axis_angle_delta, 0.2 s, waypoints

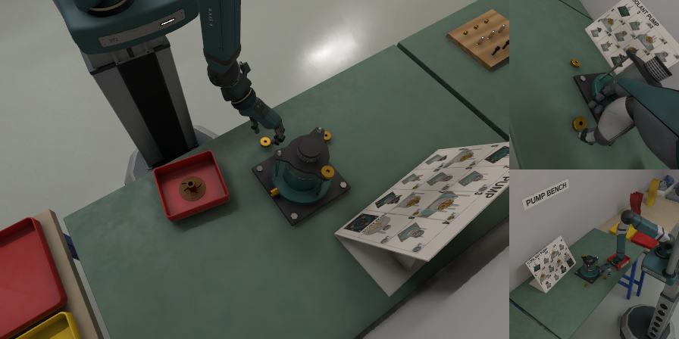R 412 241 53, 0 0 -100, 85 53 0, 42, tips 15 18 124, 23 75 125, 6 75 125. Base. Camera 841 -34 837, -39 22 -89, 48 88 0

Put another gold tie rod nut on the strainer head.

position: -0.1 0.0 -0.2; rotation: 0.85 0.05 0.52 0.2; gripper: 4.2; thumb: 0.0 0.0 0.0; index: 0.0 0.0 0.0; middle: 0.0 0.0 0.0
base: 0.0 0.0 0.0
